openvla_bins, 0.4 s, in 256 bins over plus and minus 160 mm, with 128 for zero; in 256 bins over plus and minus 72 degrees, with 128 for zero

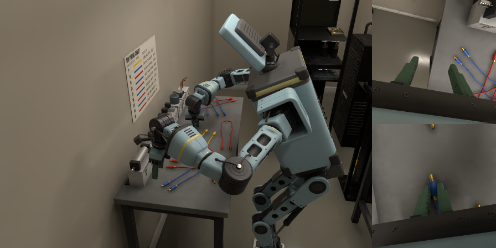R 60 4 1862, 9 58 81, 99 3 -14, 14. L -109 180 1193, -12 85 51, 24 -47 85, 60. Base. Camera 916, -4 -88 -48

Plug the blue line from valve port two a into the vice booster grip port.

128 123 125 128 125 126 1 128 128 128 128 128 128 139 128 128 128
